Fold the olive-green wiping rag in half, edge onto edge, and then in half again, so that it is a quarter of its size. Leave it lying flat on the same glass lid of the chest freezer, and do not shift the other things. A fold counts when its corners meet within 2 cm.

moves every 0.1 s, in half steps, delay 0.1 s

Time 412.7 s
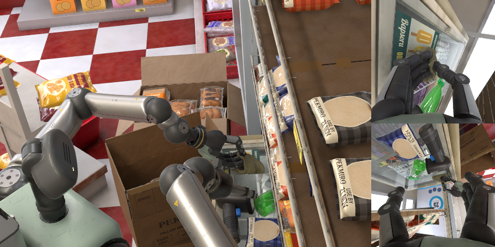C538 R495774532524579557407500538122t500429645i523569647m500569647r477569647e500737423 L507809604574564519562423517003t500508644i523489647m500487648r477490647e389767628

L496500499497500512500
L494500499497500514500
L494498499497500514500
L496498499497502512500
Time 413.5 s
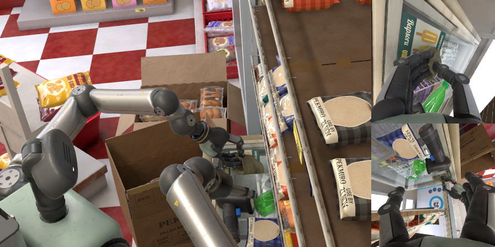C538 R495774532524579557407500538122t500429645i523569647m500569647r477569647e500737423 L506809604565575517572433519003t500507644i523489647m500487648r477490647e394762625

hold
Lt500497499
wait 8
L496498501500500502500
L494498501
L494496499499500504500
L494496499499500504500
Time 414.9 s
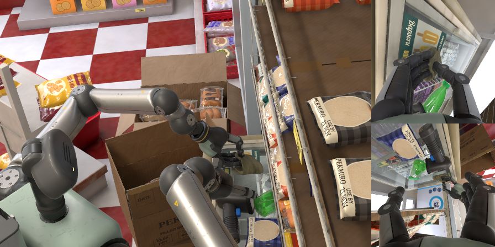C538 R495774532523579557407500538122t500429645i523569647m500569647r477569647e500737423 L505809604564575516573434519003t500507644i523489647m500487648r477490647e394762625

L494496499499500504500
L494498501499500504500
hold
L496498499500500502500
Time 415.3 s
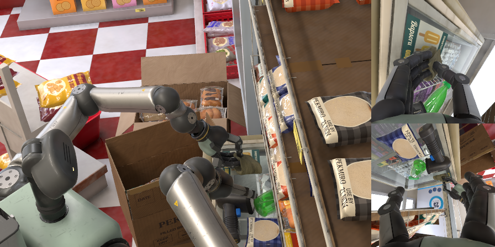C538 R495774532524579557407500538122t500429645i523569647m500569647r477569647e500737423 L504809604561577516575437520003t500507644i523489647m500487648r477490647e395761624

hold
hold
L498496500500500498500
L498494500
L498492500501500496500
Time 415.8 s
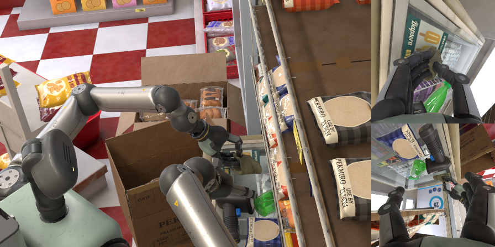C538 R495774532523579557407500538122t500429645i523569647m500569647r477569647e500737423 L504809604561578516575437520003t500507644i523489647m500487648r477490647e395761624

L498492500
L496492501499500496500
L496492501499500496500
L496492501501500496500
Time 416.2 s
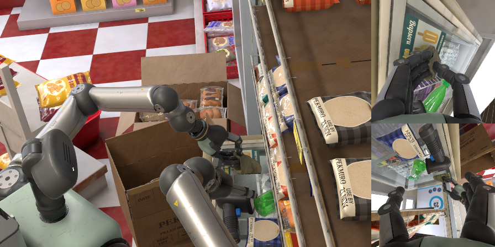C538 R495774532523579557407500538122t500429645i523569647m500569647r477569647e500737423 L504807604563576516574435520003t500507644i523489647m500487648r477490647e394761625

L496492499501500496500
hold
hold
hold
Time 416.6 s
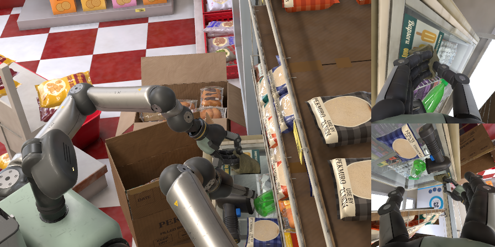C538 R495774532523579557407500538122t500429645i523569647m500569647r477569647e500737423 L504806604565575516572433519003t500507644i523489647m500487648r477490647e393761625

L498498502
L497498503
L497498503
L499500504
hold
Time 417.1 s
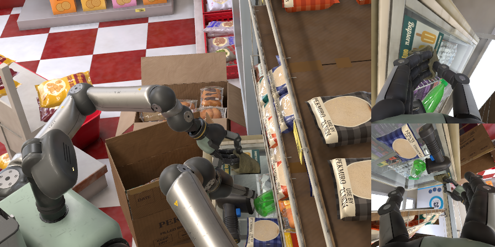C538 R495774532523579557407500538122t500429645i523569647m500569647r477569647e500737423 L504806605565575516572433519003t500507644i523489647m500487648r477490647e393761625

L498500502
L498502500
L498502500500500502500
L496502499
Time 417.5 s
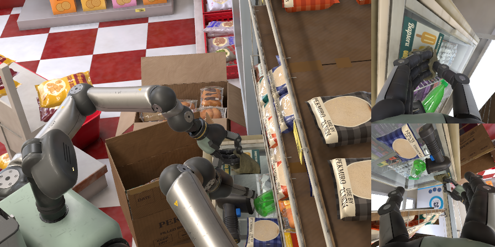C538 R495774532524579557407500538122t500429645i523569647m500569647r477569647e500737423 L504807605564575516572434519003t500507644i523489647m500487648r477490647e393761625

L496500499
hold
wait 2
L498500500
hold
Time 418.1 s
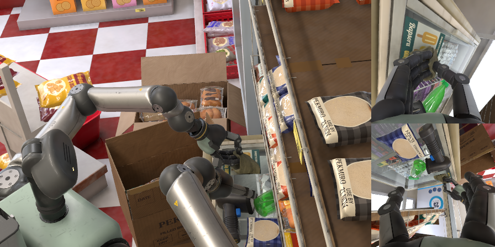C538 R495774532524579557407500538122t500429645i523569647m500569647r477569647e500737423 L504807605564575516573434520003t500507644i523489647m500487648r477490647e393761625

hold
hold
L496498499500500502500
L494500499
L494502499500500502500
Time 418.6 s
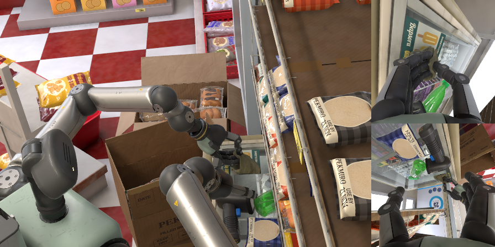C538 R495774532524579557407500538122t500429645i523569647m500569647r477569647e500737423 L504808605563576516573435520003t500507644i523489647m500487648r477490647e393761625

L494502501500500502500
L494502499499500504500
L494502499499500504500
L494500499499500504500e501488496
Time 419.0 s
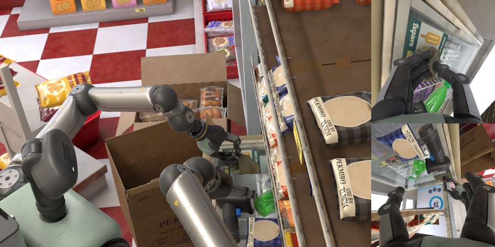C538 R495774532524579557407500538122t500429645i523569647m500569647r477569647e500737423 L503809604561577515575437520003t500507644i523489647m500487648r477490647e394761625

L494500499499500504500e503486495
L494500499e503492497
Le502498498
hold
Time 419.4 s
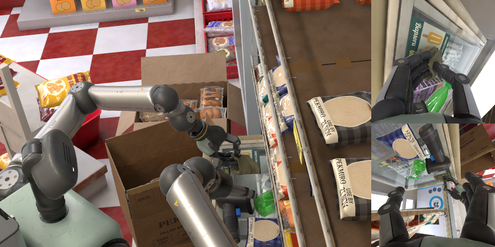C538 R495774532524579557407500538122t500429645i523569647m500569647r477569647e500737423 L502809604560579515576438520003t500507644i523489647m500486648r477490647e394759624

hold
L496498499
L494498499500500502500
hold
L494496499
hold
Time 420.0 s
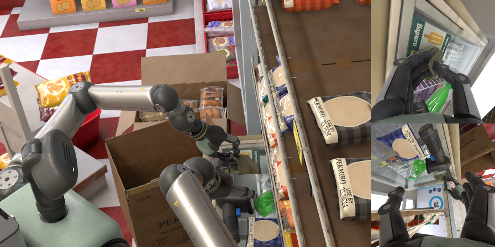C538 R495774532524579557407500538122t500429645i523569647m500569647r477569647e500737423 L502809604559579515577439520003t500507644i523489647m500486648r477490647e394759624

L494498501500500502500
hold
L496498499
hold
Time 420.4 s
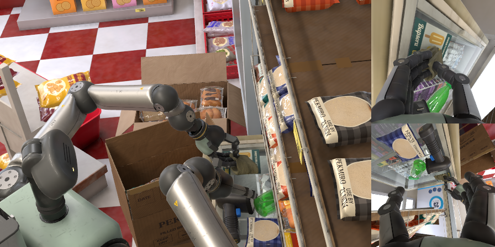C538 R495774532523579557407500538122t500429645i523569647m500569647r477569647e500737423 L501809604558580515577440521003t500507644i523489647m500486648r477490647e394758624

hold
Lt500507500
Lt500506500
Lt500506500
Lt500508501
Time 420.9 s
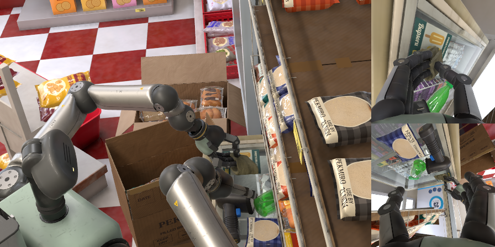C538 R495774532523579557407500538122t500429645i523569647m500569647r477569647e500737423 L501809604558580515577440520005t500512644i523489647m500489647r477490647e394758624

Lt500508501
Lt500508501
Lt500508501
Lt500508501
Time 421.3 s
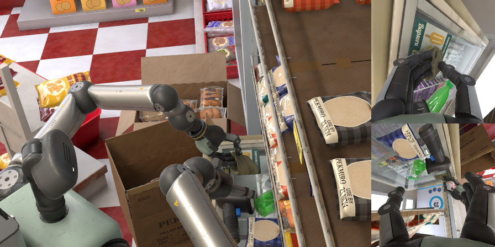C538 R495774532523579557407500538122t500429645i523569647m500569647r477569647e500737423 L501809604558580515577440520010t500519645i523489647m500491647r477490647e394758624

Lt500508500
Lt500508500
Lt500508500
Lt500509500
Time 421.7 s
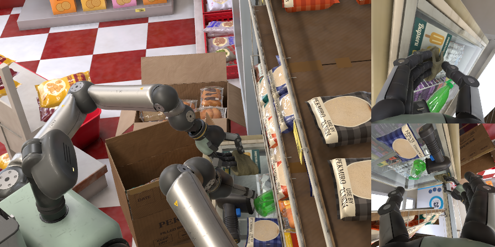C538 R495774532523579557407500538122t500429645i523569647m500569647r477569647e500737423 L501809604558580515577440520018t500528645i523489647m500492646r477490647e394758624

Lt500509500
hold
L496498499
L494498499
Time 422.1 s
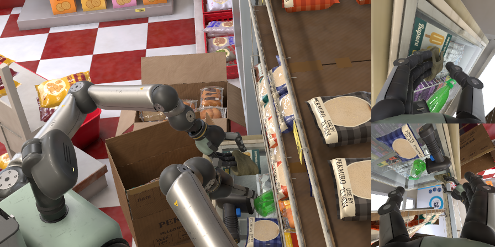C538 R495774532523579557407500538122t500429645i523569647m500569647r477569647e500737423 L501809604558580515577440520027t500536645i523489647m500492646r477490647e394758624

L492498498
L492498498
L492498498500500502500e498494500
L492498498e497484497
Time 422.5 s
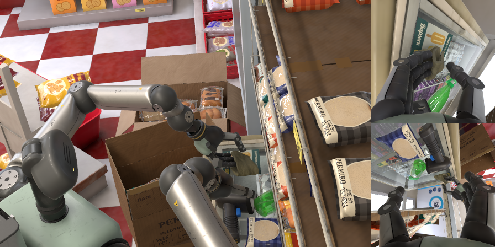C538 R495774532523579557407500538122t500429645i523569647m500569647r477569647e500737423 L500809604558580515577440520028t500537645i523489647m500492646r477490647e393758624

L492498498e497484497
L492498498e494486499
L494498499
L494498499
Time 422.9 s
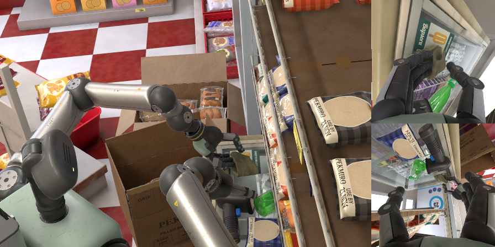C538 R495774532523579557407500538122t500429645i523569647m500569647r477569647e500737423 L499809603557581515578441521028t500538645i523489647m500492646r477490647e392755624

hold
hold
hold
L498498500498500510500
L500498500496500520500e528470473
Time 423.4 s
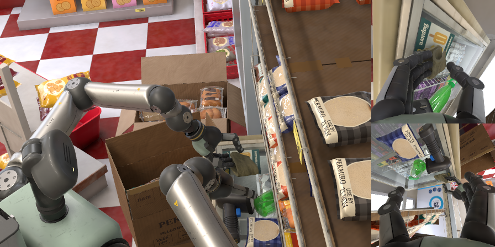C538 R495774532523579557407500538122t500429645i523569647m500569647r477569647e500737423 L499809603557581515578441521028t500538645i523489647m500492646r477490647e392755624

L504496499495500521500e532456464
L504496499495500521500e533460462
L502498500493500521500e534460458
L502498502493500521500
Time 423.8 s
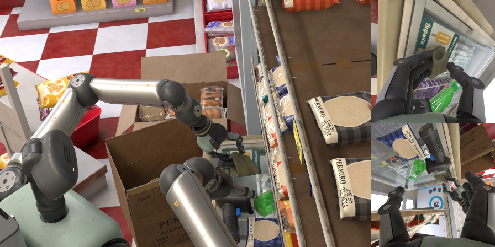C538 R495774532524579557407500538122t500429645i523569647m500569647r477569647e500737423 L500809603544589512586454522028t500538645i523489647m500492646r477490647e398747617

L500498500495500521500e539468451
L500500500495500521500e541468445
L502498500495500521500e543474442
L500502500495500521500e546482440
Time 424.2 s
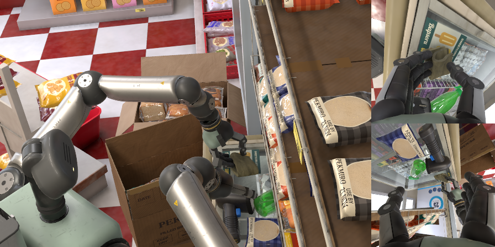C538 R495774532524579557407500538122t500429645i523569647m500569647r477569647e500737423 L500810603531595508592468524028t500538645i523489647m500492646r477490647e406740607

L500502500495500521500e547488435
L498502500496500520500
L498498500497500512500e530500457
hold
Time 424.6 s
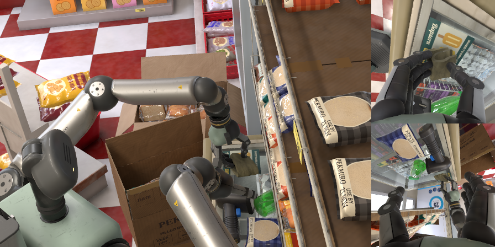C538 R495774532524579557407500538122t500429645i523569647m500569647r477569647e500737423 L500810603513599503596486525028t500538645i523489647m500492646r477490647e416737594

hold
hold
L496500499500500502500
L496500499499500506500
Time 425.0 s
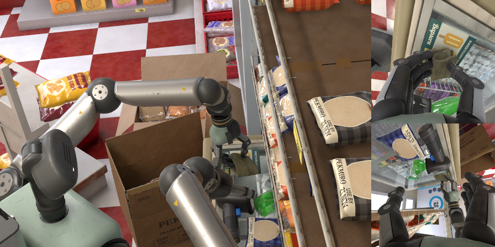C538 R495774532524579557407500538122t500429645i523569647m500569647r477569647e500736423 L500810603512599503596488525028t500538645i523489647m500492646r477490647e417736593

L494498499499500506500e513498476
L494498499499500504500e506494481
L492498500e506498491
L492500500500500502500e505502495
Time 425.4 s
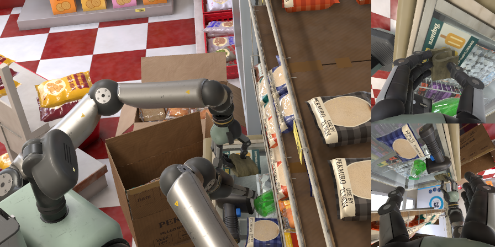C538 R495774532523579557407500538122t500429645i523569647m500569647r477569647e500737423 L500810603508600502596492525028t500538645i523489647m500492646r477490647e418736589

L492500500500500502500
L494500501500500502500
L492498498
L492498498498500502500
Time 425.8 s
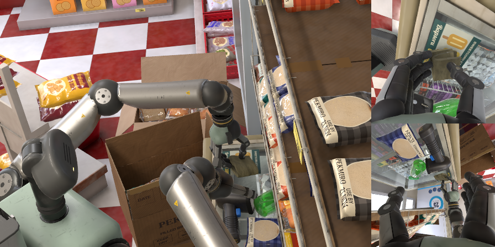C538 R495774532524579557407500538122t500429645i523569647m500569647r477569647e500736423 L499811603507600502597493525028t500538645i523489647m500492646r477490647e419736588

hold
L494500501500500502500
hold
L496498499
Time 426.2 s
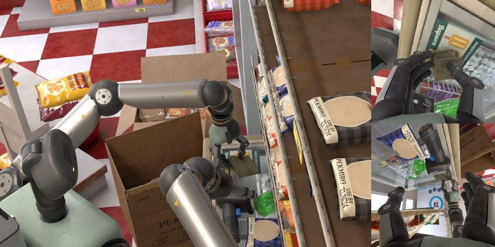C538 R495774532524579557407500538122t500429645i523569647m500569647r477569647e500737423 L498811603505600501597495525028t500538645i523489647m500492646r477490647e419736588

hold
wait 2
L494500499500500502500
L492500500e505494489
L492498500500500502500e500492492
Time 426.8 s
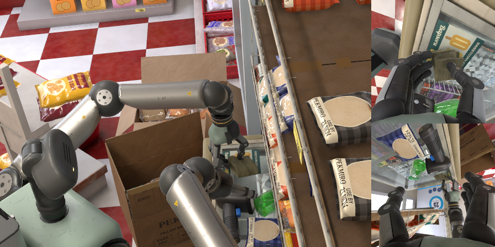C538 R495774532524579557407500538122t500429645i523569647m500569647r477569647e500737423 L497811603504600501597496525028t500538645i523489647m500492646r477490647e419736588

L492498500e498496498
L492500498
hold
L494498501
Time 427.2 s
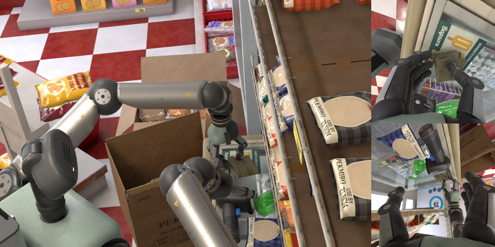C538 R495774532524579557407500538122t500429645i523569647m500569647r477569647e500736423 L496811603503600501597497525028t500538645i523489647m500492646r477490647e418734587

L492498500
hold
L494498499
hold
